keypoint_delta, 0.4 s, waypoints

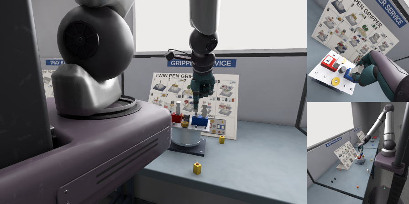R 159 142 573, 0 100 0, 34 0 94, 10, tips 16 29 124, 16 62 125, 7 45 62, -10 43 56, -22 42 51. Base. Camera 311, 0 23 97, 100 -1 0

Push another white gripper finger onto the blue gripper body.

R501502500505501510498501492t501515496i502486495m500499501r500500500l500500500
